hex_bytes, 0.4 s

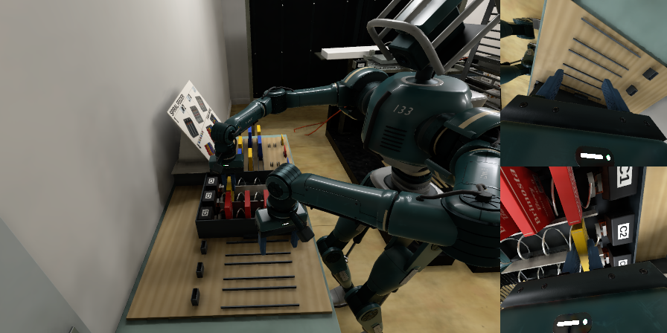R -99 559 727, 0 100 0, -100 0 -1, 15. L 46 529 440, -4 100 5, -96 -3 -26, 72. Base. Camera 678, -3 55 84, 100 5 0

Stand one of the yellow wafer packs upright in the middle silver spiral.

7FE802808800800800C0280080080080080080058F800800800
